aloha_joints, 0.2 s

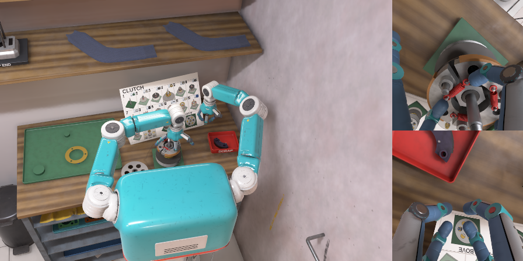R joints 106 47 -118 69 125 -66 -41, 576 -269 127, 0 1 -100, 34 94 1, 24, tips 0 -19 123, 19 0 123, 0 19 123, -19 0 123. L joints 93 9 -72 72 -92 91 -107, 431 -77 134, 0 0 -100, -99 12 0, 39, tips 0 26 111, 87 0 116, 0 -26 112, -87 0 116. Torso joints 413. Base. Camera -672 176 1555, 63 -20 -75, -21 -97 9
[1.631, 0.164, -1.250, 1.255, -1.598, 1.589, -1.861, 0.31, 0.000, 0.026, 0.111, 0.087, 0.000, 0.116, 0.000, -0.026, 0.112, -0.087, 0.000, 0.116, 1.843, 0.818, -2.058, 1.204, 2.186, -1.150, -0.714, 0.19, 0.000, -0.019, 0.123, 0.019, 0.000, 0.123, 0.000, 0.019, 0.123, -0.019, 0.000, 0.123, 0.413, 0.000, 0.000, 0.000]

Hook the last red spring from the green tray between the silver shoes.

[1.631, 0.164, -1.250, 1.255, -1.598, 1.588, -1.861, 0.38, 0.000, 0.031, 0.111, 0.089, 0.000, 0.114, 0.000, -0.031, 0.112, -0.089, 0.000, 0.114, 1.843, 0.818, -2.058, 1.204, 2.186, -1.150, -0.714, 0.20, 0.000, -0.018, 0.123, 0.018, 0.000, 0.123, 0.000, 0.019, 0.123, -0.019, 0.000, 0.123, 0.413, 0.000, 0.000, 0.000]
